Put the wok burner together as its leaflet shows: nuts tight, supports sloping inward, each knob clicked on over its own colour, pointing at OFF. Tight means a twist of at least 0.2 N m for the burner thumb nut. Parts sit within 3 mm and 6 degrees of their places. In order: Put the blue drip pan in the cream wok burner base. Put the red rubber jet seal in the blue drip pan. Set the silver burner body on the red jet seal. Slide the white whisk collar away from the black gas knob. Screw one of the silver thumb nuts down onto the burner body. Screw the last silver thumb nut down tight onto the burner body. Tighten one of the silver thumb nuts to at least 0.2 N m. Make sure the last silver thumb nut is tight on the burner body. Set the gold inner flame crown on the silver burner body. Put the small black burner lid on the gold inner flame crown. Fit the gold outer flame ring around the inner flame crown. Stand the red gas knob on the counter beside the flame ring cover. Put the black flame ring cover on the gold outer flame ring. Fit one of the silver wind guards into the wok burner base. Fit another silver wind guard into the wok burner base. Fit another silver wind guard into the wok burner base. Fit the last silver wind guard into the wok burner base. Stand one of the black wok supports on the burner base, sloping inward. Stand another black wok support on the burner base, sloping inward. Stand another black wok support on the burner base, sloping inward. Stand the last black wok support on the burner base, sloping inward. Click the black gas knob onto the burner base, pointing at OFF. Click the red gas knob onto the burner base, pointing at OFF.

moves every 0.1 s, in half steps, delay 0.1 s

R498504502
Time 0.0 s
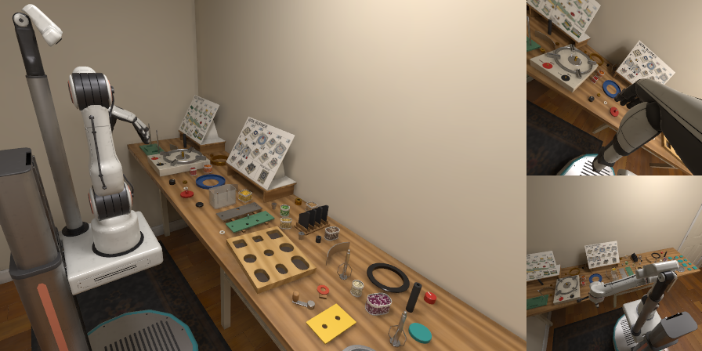C525 R344616574500600500582499557136t521485675i530648677m506649678r482650673l460647646e372542469

R514502512500502500500
R538504528500506500500
R563504543500512500500
R579500552500514498500
R590498557502516498500
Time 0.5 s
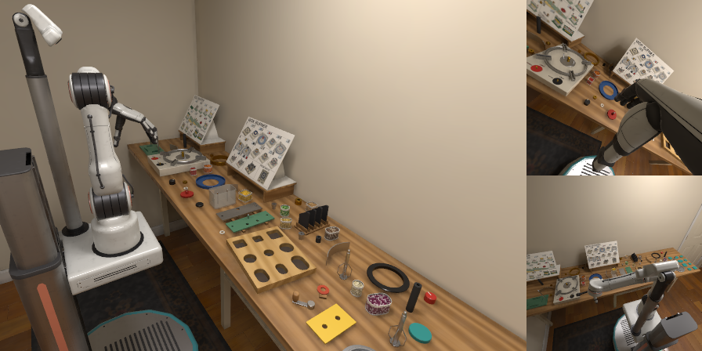C525 R354617580500600500585500552136t521485675i530648677m506649678r482650673l460647646e372542471

R593500560501516496500
R593500560501516496500
R590500559501516496500
R592500558503516495500
R590502559503516495500
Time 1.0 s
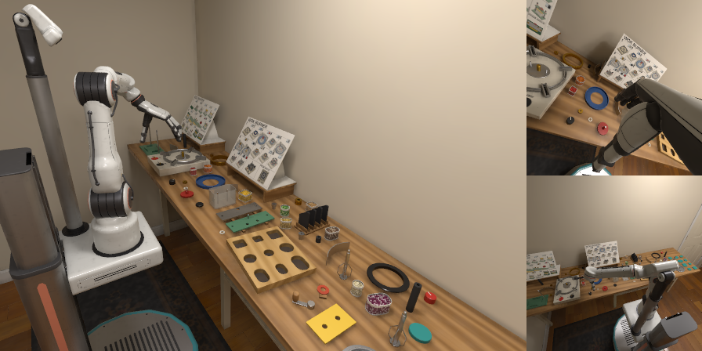C525 R379616596501600499592499539136t521485675i530648677m506649678r482650673l460647646e370543481

R590502559504516497500
R591500560504516497500
R591500560503514495500
R593502560501514496500
R591502562501516496500
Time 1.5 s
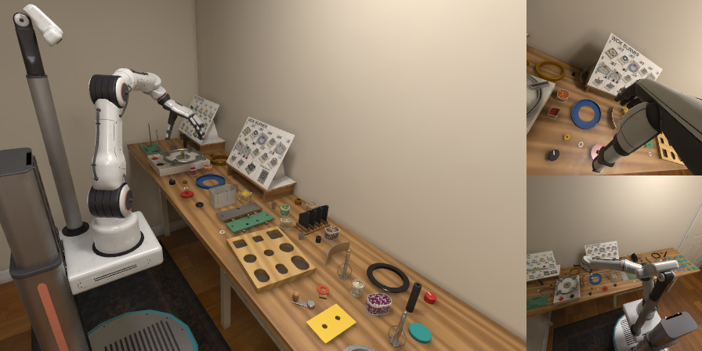C525 R405617611502600500597498526136t521484675i530648677m506649678r482650673l460647646e371547497

R591504564503516495500
R584518560503514495500
R581538554503514495500
R565564543503512495500
R544588530502508498500
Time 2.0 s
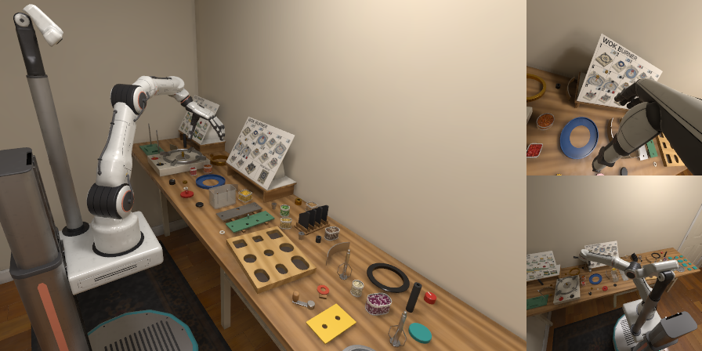C525 R429623626504600499599496512136t521485675i530649677m506649678r482650673l460647646e378556517

R522600518502504498500
R508606509
R499592504
R498568500
R498540500
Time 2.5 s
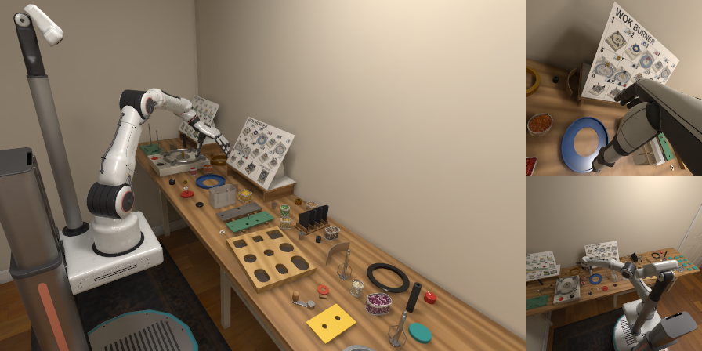C525 R434648629504600499599496509136t521484675i530649677m506649678r482650673l460647646e381562525

R496518501
hold
hold
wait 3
R497502505
hold
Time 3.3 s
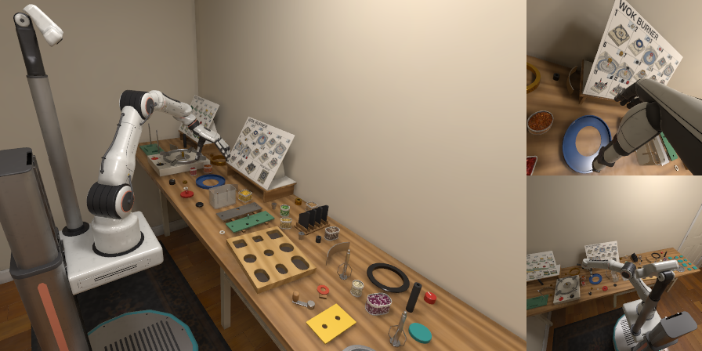C525 R434651628505600500599495509136t521484675i530649677m506649678r482650673l460647646e381563525

R497502505
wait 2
Ri500501500
Rt500494498i500508497m500503498r500501500
Rt496482491i500521488m500513492r500509495l500504498
Rt501471482i500528480m500524483r500520487l500509494
Rt502473480i500526475m500530475r500527479l498521484
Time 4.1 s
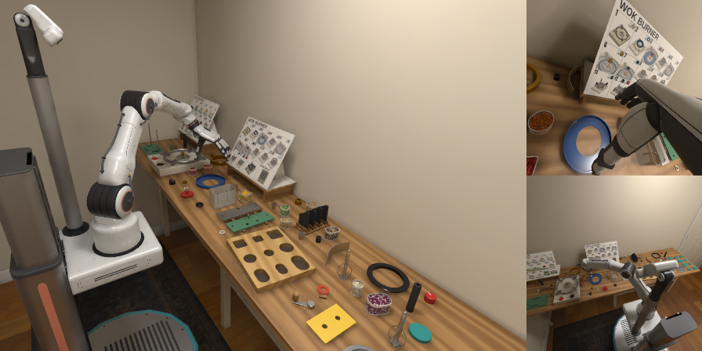C525 R434651629505600500599495509136t520476672i530658673m506654675r482653671l460648645e381563526

Rt507482484r500524478l495528473
Rt502491491i500508491m500511489r500512487l496521478
Ri500503497m500504496r500508492
Rt499499498r500504496l499505493
hold
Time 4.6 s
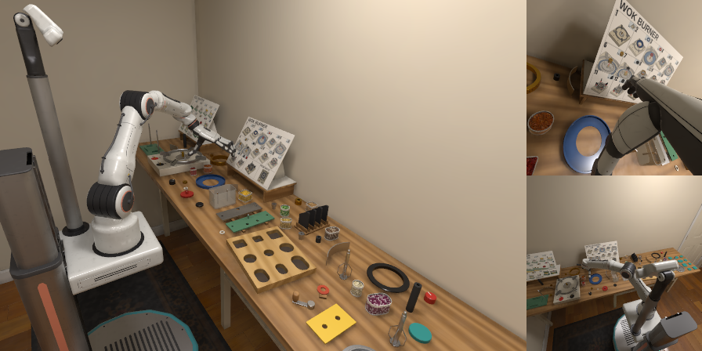C525 R434651629505600500599495509136t524446651i530684648m505685649r482683645l456677619e381563526

Rt498502499i500498502m500498502r500498502l501497504
R496516501t498508505i500492508m500492508r500492509l503492509
R496536499t498510510i500488512m500487512r500488512l503488513
R494560499t499513512i500488512m500488512r500487512l502489511
R494574499t500510509i500488511m500488511r500487511l501491509
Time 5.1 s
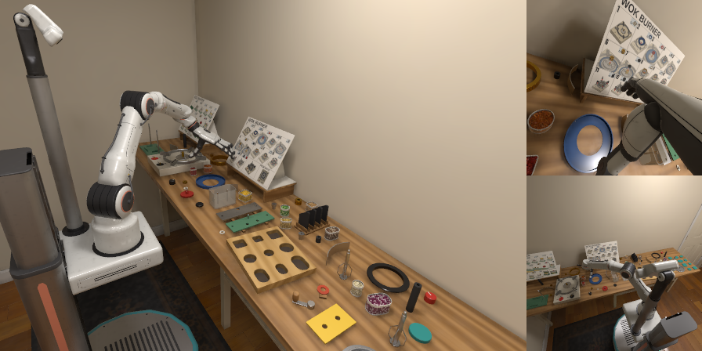C525 R433655628505600500599495509136t522454655i530677656m506678657r482678652l459669628e381564526

R495580497t500511506i500489509m500489509r500489509
R495576495t500508505i500493505m500494505r500495504
R495560497i500496503m500496503r500497502
R496542499t500503502
R496522501502500500500t500497499i500497501m500498500
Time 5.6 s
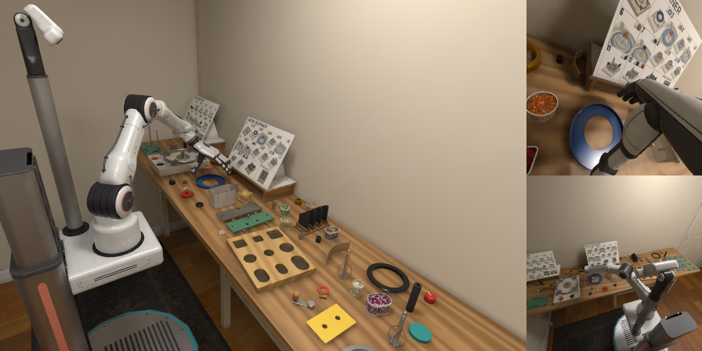C525 R433674627505600500599495509136t521470667i530663668m506663669r482664664l460658638e381568531

R498508500t500492495i500499500m500499500
Rt500498498m500501500
Rt500506502m500501500
Rt500515506i500495502m500497501
Rt500502501i500501500m500499500
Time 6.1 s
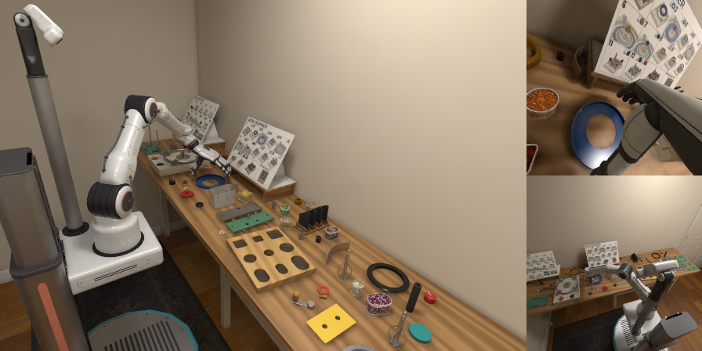C525 R432677627505600501599495509136t521469666i530661669m506662670r482663664l461658638e381568531

Rm500501500
hold
hold
hold
R491524504
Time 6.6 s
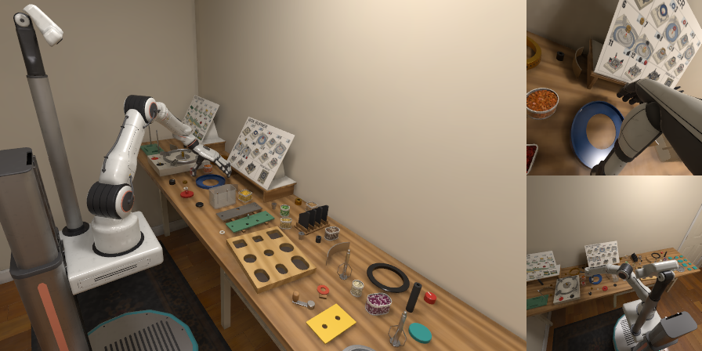C525 R432677627505600501599495509136t521471667i530662669m506662670r482663664l461658638e381568531

R487546506500500498500
R489550506
R494536503
R498520500
hold
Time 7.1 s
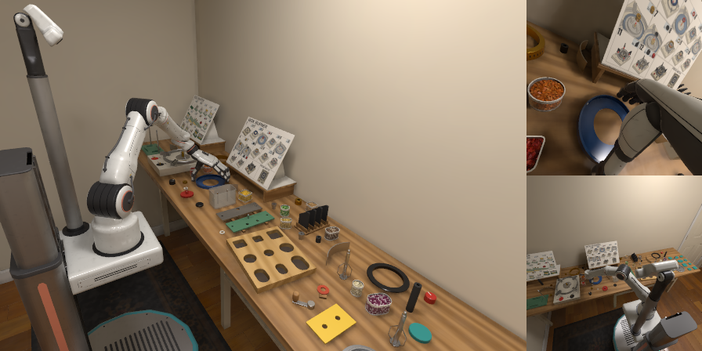C525 R431686627505600500599495509136t521471667i530662669m506662670r482663664l461658638e381572535

hold
hold
Ri501494503m500494504
Ri501486505m500486503
Ri502486505m499485503
Ri503485504m498485502
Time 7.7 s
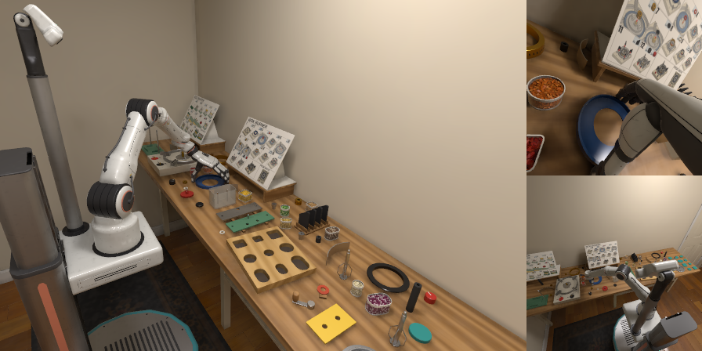C525 R431686627505600501599495509136t521470667i531654672m506653673r482663664l461658638e381572535

Ri504485504m498485502
Ri504485504m498485502
Ri502485503m498485501
Rm499486501
Rt498503501i500487503
Ri500488503
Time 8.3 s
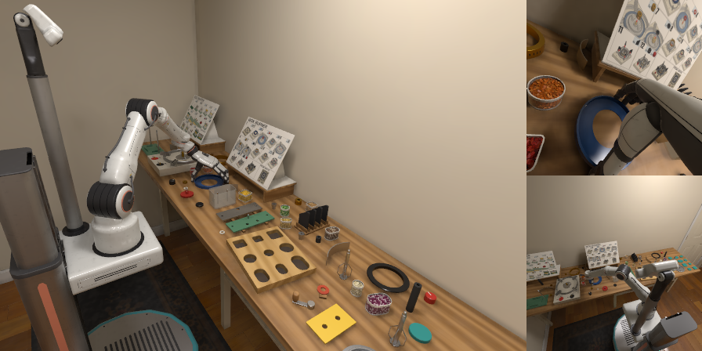C525 R431686627505600501599495509136t523468667i535649674m503649674r482663664l461658638e381572535

hold
hold
R496476503
R496446503
R499416504
R498402502
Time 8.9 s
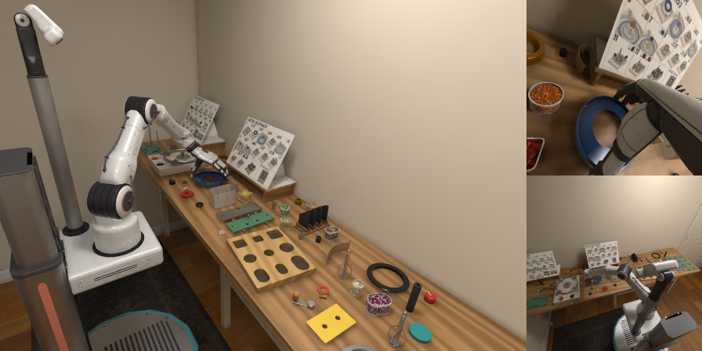C525 R431679627505600501599495509136t523468667i535649674m503648674r482663664l460658638e381570533

R494398509498498500500
R483400519498494500500
R469420540498486500500
R454442559500480500500
R440468572500474500500
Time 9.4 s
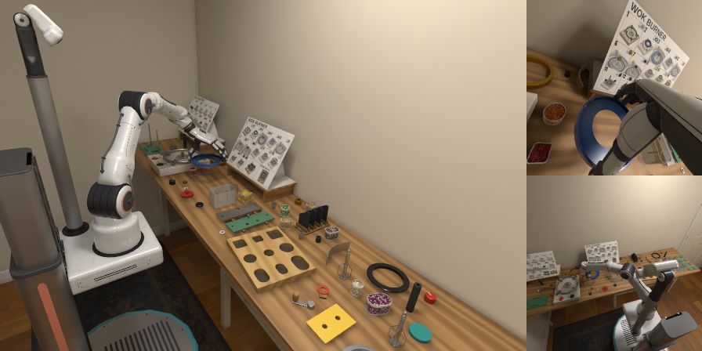C525 R426654633505600501598495516136t523468667i535649674m503648674r482663664l460658638e379564527

R435490577500470500500
R433502580500468500500
R433504580502470500500
R431500580502470502500
R435498575502472502500
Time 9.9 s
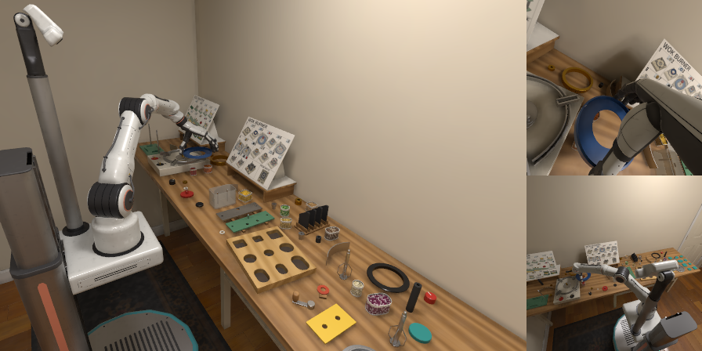C525 R409652653505600501590495543136t524468667i535649674m503648674r482663664l460658638e374571535

R446498561502476502500
R463498543504484499500
R480498526504492501500
hold
hold
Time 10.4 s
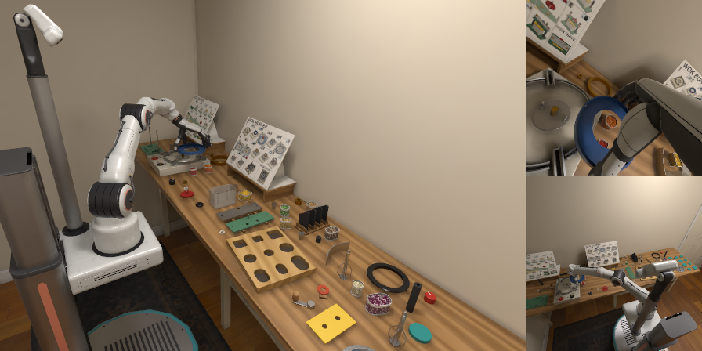C525 R399651664504600502582495556136t524468667i535649674m503648674r482663664l460658638e371579541

hold
B500501500
B500509500
B499523500
B499538500
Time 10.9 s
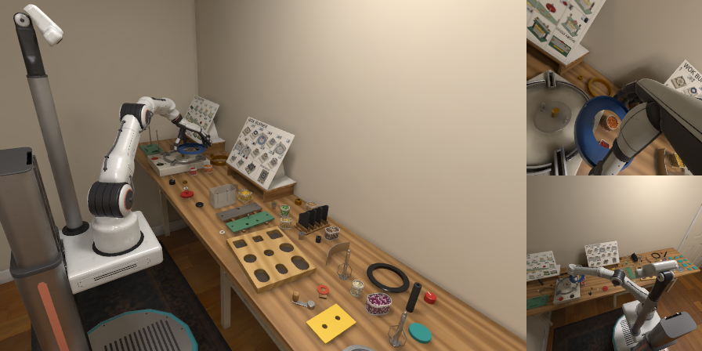C525 R398651666504600503583495556136t524468667i535649674m503648674r482663664l460658638e370578542

B498550500
B498555499
B498552499
B499547498
B499538501
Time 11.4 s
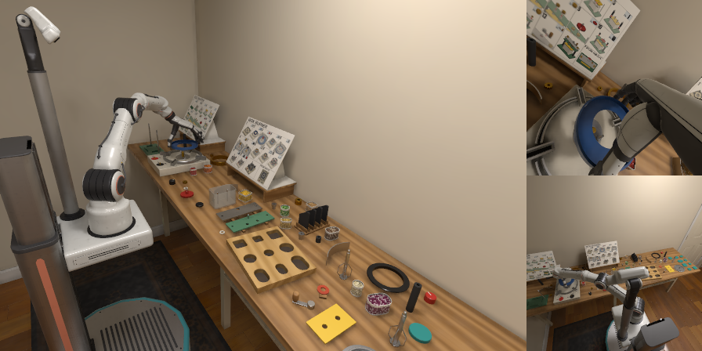C525 R380653690505600502583495556136t524468667i535649674m503648674r482663664l460658638e356577560

B500517501
R508498488
hold
hold
hold
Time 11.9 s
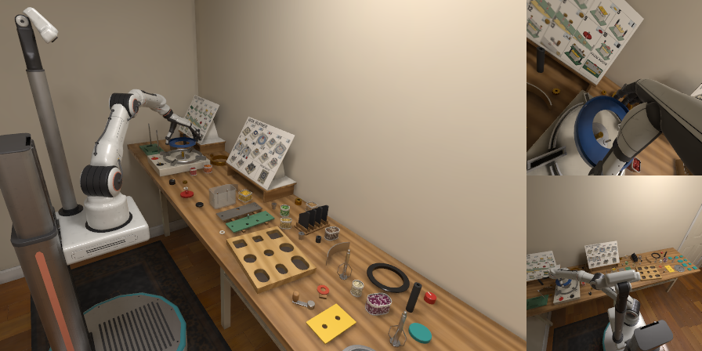C525 R378651693504600503583495556136t524468667i535649674m503648674r482663664l460658638e351574566

hold
hold
R501524492
R500548488
R500556488
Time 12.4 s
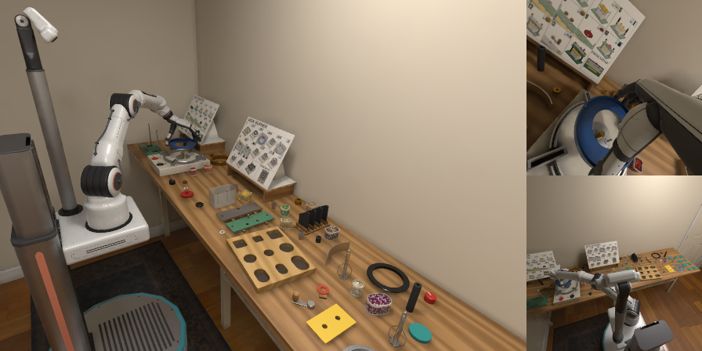C525 R377655693504600503583495556136t524468667i535649674m503648674r482663664l460658638e351574566

R501542492
R499524494
hold
R499498496
hold
hold
